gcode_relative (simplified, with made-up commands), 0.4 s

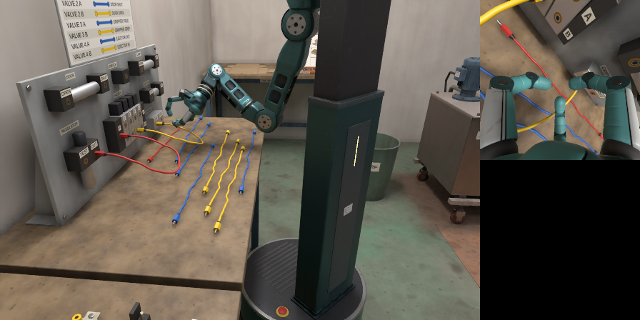R 422 314 905, 50 61 -61, 86 -45 25, 32, tips 0 -24 136, 21 12 136, -21 12 136. Base. Camera -690 864 1290, 71 -56 -42, -62 -78 -2

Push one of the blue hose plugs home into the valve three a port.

G91 G1 X-63.8 Y25.6 Z-6.8 A-1.7 B15.2 C0.3 S31.9
